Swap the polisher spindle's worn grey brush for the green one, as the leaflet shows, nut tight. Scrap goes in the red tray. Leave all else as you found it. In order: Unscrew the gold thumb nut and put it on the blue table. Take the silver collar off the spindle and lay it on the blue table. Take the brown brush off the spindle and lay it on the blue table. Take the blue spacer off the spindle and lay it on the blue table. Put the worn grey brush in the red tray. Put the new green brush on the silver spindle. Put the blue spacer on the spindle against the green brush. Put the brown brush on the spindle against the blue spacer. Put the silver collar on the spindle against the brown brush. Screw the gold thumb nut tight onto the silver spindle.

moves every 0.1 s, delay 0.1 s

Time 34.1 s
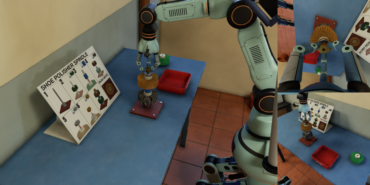C534 R510642506500600500409500542024t500481646i518509646m482511646e592569481

R499499501500446500500
R499499501500446501500i476488484m525484484
R499499501500447501500
R499499501501447500500
R499499501501446500500
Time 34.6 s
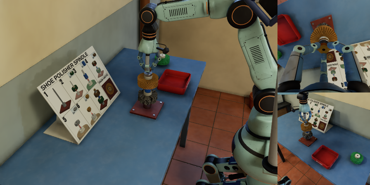C534 R510642506500600500416500445023t500481646i517509645m482511646e592569481

R499498500500446500500
R499498500500444500500
R499498500500445500500
R499497500500446500500
R499497500500445500500
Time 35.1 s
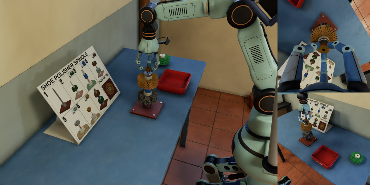C534 R510641507501600500504500400023t500481646i517509645m482511646e592569481

R499498500500448500500i476489485m525483483
R500499500500468500500
hold
Rt500519491i480490488m523485486
Rt500515493i484492491m518487489
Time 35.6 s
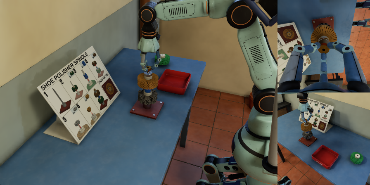C534 R510641507500600500551500414024t500481646i517510645m481511646e592569481

R500498500
R500493500
R500488498m519487489
R502488490500501500500
R506493481500503500500
